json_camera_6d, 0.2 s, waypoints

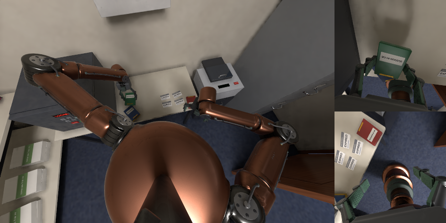R 189 26 772, 0 36 93, 86 48 -19, 138. L -321 -115 961, 2 57 82, 100 -8 3, 89. Camera 952, 0 -36 -93
{"right": {"position": [0.189, 0.026, 0.772], "rotation": [0.518, -0.797, 0.311, 0.855, 0.483, -0.188], "gripper": 0.138}, "left": {"position": [-0.321, -0.115, 0.961], "rotation": [-0.084, -0.816, 0.572, 0.996, -0.079, 0.034], "gripper": 0.089}}

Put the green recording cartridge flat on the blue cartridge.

{"right": {"position": [0.189, 0.026, 0.772], "rotation": [0.518, -0.798, 0.310, 0.856, 0.483, -0.188], "gripper": 0.138}, "left": {"position": [-0.319, -0.089, 0.950], "rotation": [-0.251, -0.788, 0.562, 0.966, -0.239, 0.096], "gripper": 0.080}}
